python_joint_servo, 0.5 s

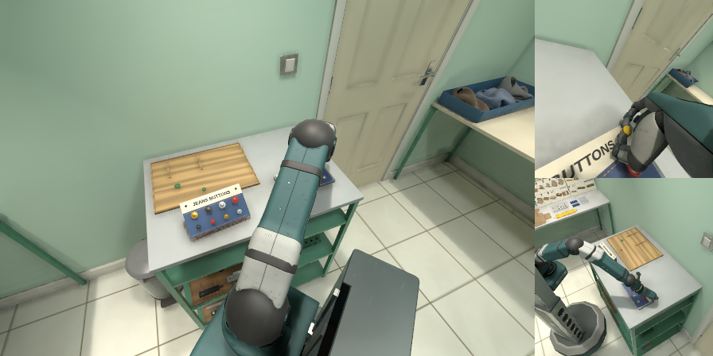R joints 82 55 80 6 19, 180 -692 17, 20 -4 -98, -13 -99 1, 3, tips 16 33 106, 20 58 107, 7 45 63. Torso joints 655. Base. Head -60 46. Camera -19 106 748, 35 -61 -72, -87 -50 0
arm.servo_j([1.437, 0.967, 1.391, 0.103, 0.336])
arm.gripper.move(0.003)
arm.move_thumb(0.016, 0.033, 0.106)
arm.move_index(0.020, 0.058, 0.107)
arm.move_middle(0.007, 0.045, 0.063)
torso.move(0.655)
base.move(0.000, 0.000, 0.000)
head.move(-1.049, 0.800)

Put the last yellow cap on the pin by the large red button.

arm.servo_j([1.441, 0.977, 1.387, 0.106, 0.338])
arm.gripper.move(0.000)
arm.move_thumb(0.019, 0.044, 0.100)
arm.move_index(0.021, 0.047, 0.101)
arm.move_middle(0.007, 0.044, 0.063)
base.move(0.000, 0.000, -0.002)
